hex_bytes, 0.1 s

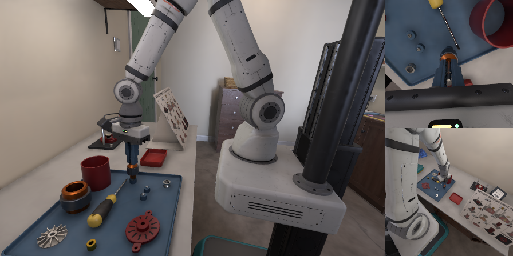R -180 293 524, 0 100 1, -90 -1 43, 8. Base. Camera 1164, 2 31 95, 100 -6 0

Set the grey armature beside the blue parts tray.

801809811800800800FF8800800800
